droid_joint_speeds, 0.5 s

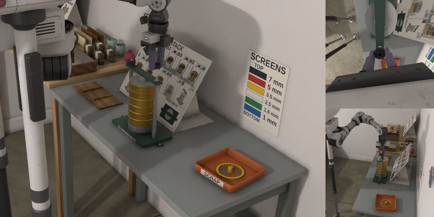R joints -69 110 83 120 69 86 -152, 642 43 294, -1 0 -100, 98 19 0, 29. Torso joints 683. Base. Camera -330 -1236 959, 55 70 -46, 80 -60 5

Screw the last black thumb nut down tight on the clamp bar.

[0.03, -0.03, 0.07, 0.03, 0.05, -0.06, -0.08, 0.83, -0.001, 0.000, 0.000, 0.000]
